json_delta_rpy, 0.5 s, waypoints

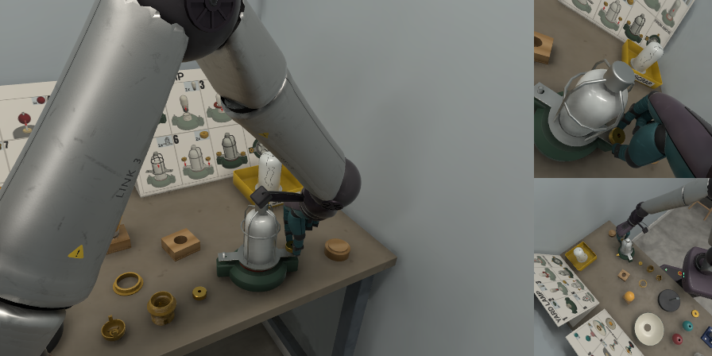R 570 -56 65, 1 0 -100, 78 63 1, 11, tips 12 29 125, 18 64 126, 6 45 70, -10 42 61, -22 41 56. Camera 6 -278 558, 77 39 -50, 48 -87 6

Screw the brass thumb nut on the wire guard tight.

{"arm": {"position": {"x": -0.3, "y": -0.3, "z": 0.3}, "grip": 0.19, "thumb": {"thumb_x": 3.7, "thumb_y": -4.7, "thumb_z": -0.2}, "index": {"index_x": -3.6, "index_y": 5.2, "index_z": -0.1}, "middle": {"middle_x": 0.0, "middle_y": 0.0, "middle_z": -0.8}, "little": {"little_x": 0.2, "little_y": 0.0, "little_z": 0.1}}}
